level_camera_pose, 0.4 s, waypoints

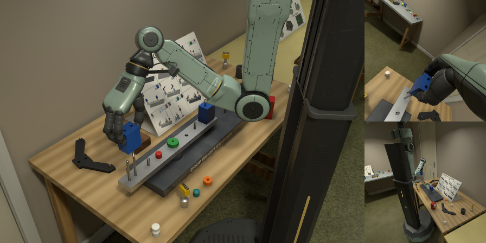R -148 629 804, 0 100 0, -62 0 -78, 48, tips 19 23 148, 30 89 150, 9 90 150, -13 52 67. Base. Camera 895, 0 59 81, 100 -1 0
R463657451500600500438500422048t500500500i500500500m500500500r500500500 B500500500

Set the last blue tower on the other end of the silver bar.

R463660451499600500438500422033t503532492i498483497m498484495
